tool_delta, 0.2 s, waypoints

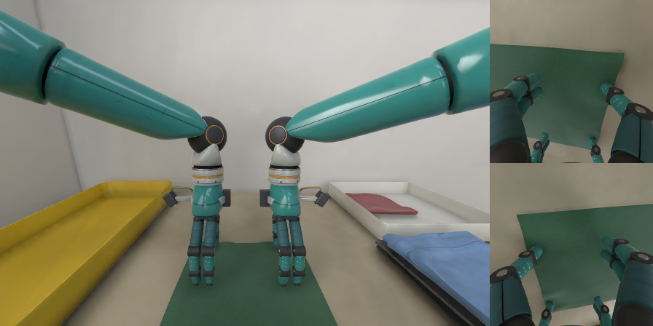R 75 263 288, 0 99 -17, 2 -17 -99, 90, tips 0 -54 145, 12 53 147, -12 53 147. L -69 262 288, 0 99 -16, 1 16 99, 90, tips 0 54 145, 12 -53 146, -12 -53 147. Base. Head 0 14. Camera 288, 0 25 97, 100 0 0

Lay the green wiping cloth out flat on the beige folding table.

R500499502499500500501t500500501i500501500m500500500 L501500503502500500502t500501500i500500500m500500500 B500500500
